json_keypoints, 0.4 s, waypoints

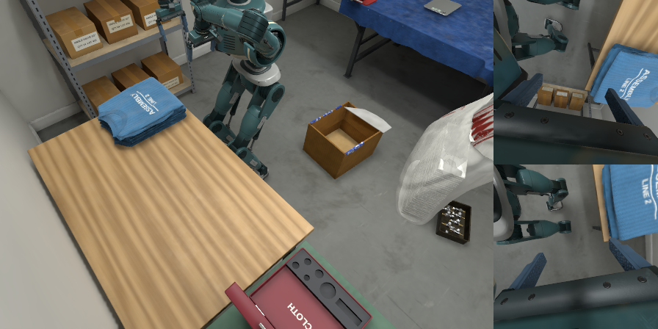R 262 -191 1077, -2 23 -97, 100 8 0, 110. L 251 22 1082, 3 -24 -97, 100 7 1, 110. Base. Camera 817 1109 1871, -36 -48 -80, -80 60 0
{"right": {"points": [263.8, -219.1, 1193.7, 197.1, -196.0, 1076.8, 326.8, -186.2, 1077.1]}, "left": {"points": [247.7, 51.2, 1198.2, 315.6, 26.6, 1082.5, 186.3, 17.5, 1081.1]}, "base": [0.0, 0.0, 0.000]}

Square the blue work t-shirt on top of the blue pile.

{"right": {"points": [264.3, -219.2, 1193.5, 197.4, -196.1, 1076.8, 327.1, -186.3, 1076.9]}, "left": {"points": [247.8, 51.1, 1198.1, 315.8, 26.5, 1082.4, 186.5, 17.5, 1080.9]}, "base": [1.7, 0.0, 0.000]}
